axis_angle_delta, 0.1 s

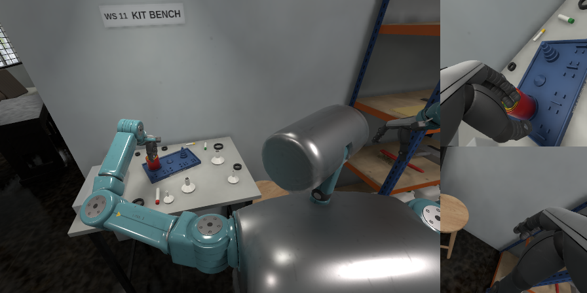R 415 -386 223, 0 0 -100, 100 0 0, 96, tips 15 -12 123, 21 106 124, 4 106 125. L 618 493 122, 1 1 -100, -100 -3 -1, 34, tips 15 -23 124, 21 -72 125, 4 -71 125. Base. Camera -119 222 616, 84 -3 -53, -7 -100 -4

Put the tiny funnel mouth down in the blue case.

right position: 0.0 0.0 0.0
left position: -4.6 -2.2 0.1; rotation: -0.02 0.05 -1.00 10.0; gripper: 3.4; thumb: 0.0 0.0 0.0; middle: 0.0 0.0 0.0
base: 0.0 0.0 0.0
